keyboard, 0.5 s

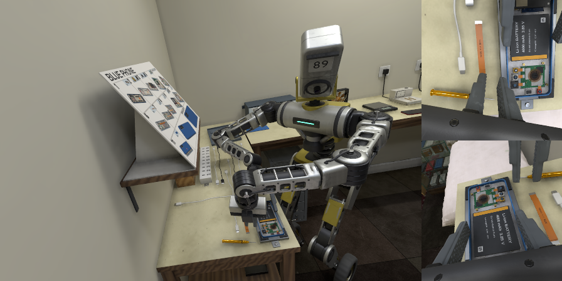R 108 579 589, 2 56 -83, -100 0 -3, 68. L 44 560 521, 5 97 24, 97 2 -25, 18. Base. Camera 612, -7 41 91, 99 17 0

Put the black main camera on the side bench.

L> d15 r5 s9 k8 e16 j5
